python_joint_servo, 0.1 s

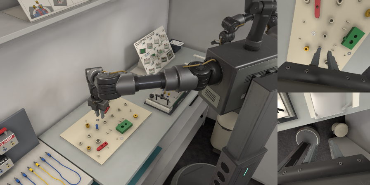R joints 108 37 -116 127 -70 3 -33, 427 -252 201, 0 0 -100, 50 -87 0, 44. L joints 96 79 -117 86 -69 3 -134, 390 636 110, 0 -1 -100, -78 -63 0, 23. Torso joints 854. Base. Camera -552 832 1043, 70 -33 -63, -43 -90 0
right.servo_j([1.884, 0.651, -2.020, 2.213, -1.222, 0.050, -0.579])
right.gripper.move(0.044)
left.servo_j([1.683, 1.382, -2.044, 1.501, -1.206, 0.054, -2.343])
left.gripper.move(0.023)
torso.move(0.854)
base.move(0.000, 0.000, 0.000)

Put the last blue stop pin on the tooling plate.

right.servo_j([1.873, 0.651, -2.025, 2.209, -1.218, 0.038, -0.584])
left.servo_j([1.666, 1.379, -2.088, 1.404, -1.155, 0.086, -2.409])
left.gripper.move(0.022)
torso.move(0.859)
